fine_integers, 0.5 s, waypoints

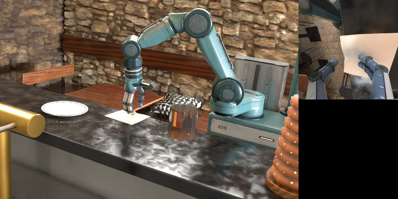R 260 -338 25, -21 2 -98, 98 -7 -21, 44, tips 0 -29 122, 10 29 123, -10 29 123. Camera 1353 292 435, -85 -45 -28, -49 87 9
25995,-33847,2514,-21854,-20240,2126,4364,0,-2927,12233,967,2862,12297,-967,2893,12306

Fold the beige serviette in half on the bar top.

25780,-33882,1841,-21861,-20238,2125,4364,0,-2936,12229,967,2874,12290,-967,2905,12300
